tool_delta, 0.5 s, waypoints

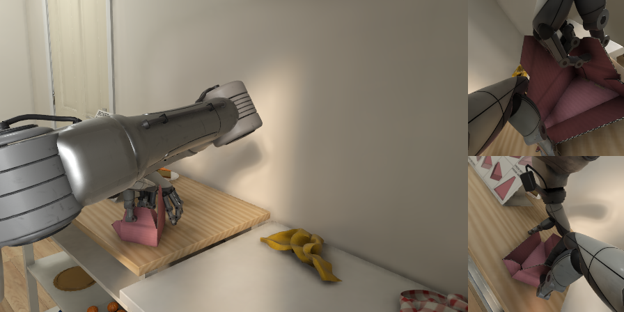R -241 455 939, 1 100 -1, 40 0 92, 0, tips 16 31 122, 22 44 118, 7 49 68, -11 46 60. L -206 501 1051, 5 100 -3, -91 6 41, 104, tips 8 17 131, 25 -109 136, 7 -102 135, -12 -102 131. Base. Camera 527, 2 27 96, 100 -6 0

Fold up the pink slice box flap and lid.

R499502502500501501500t501507498i500500501m500498502r500499502 L500490505497499489487t501493502i500497499m500522500r500522500 B500500500
